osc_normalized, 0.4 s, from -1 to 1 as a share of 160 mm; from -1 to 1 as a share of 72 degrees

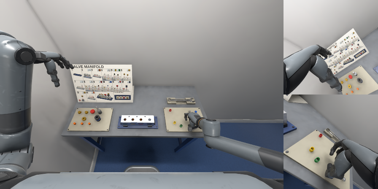R 424 -322 57, 0 0 -100, 100 0 0, 16, tips 18 24 108, 26 68 109, 6 44 75, -13 40 66. L 492 355 437, 0 0 -100, -100 0 0, 96, tips 17 13 122, 29 -106 123, 6 -107 125, -18 -107 121. Base. Head 0 52. Camera 126 0 752, 62 0 -78, 0 -100 0

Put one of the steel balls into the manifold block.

[-0.025, -0.363, -0.104, 0.000, 0.000, 0.000, 0.67, 0.000, 0.000, 0.000, 0.000, 0.000, 0.000, 0.000, 0.000, 0.000, 0.000, 0.000, 0.000, 0.000, 0.000, 0.000, 0.000, 0.000, 0.000, -1.00, 0.000, 0.000, 0.000, 0.000, 0.000, 0.000, 0.000, 0.000, 0.000, 0.000, 0.000, 0.000, 0.000, 0.000, 0.000, 0.000, 0.000]
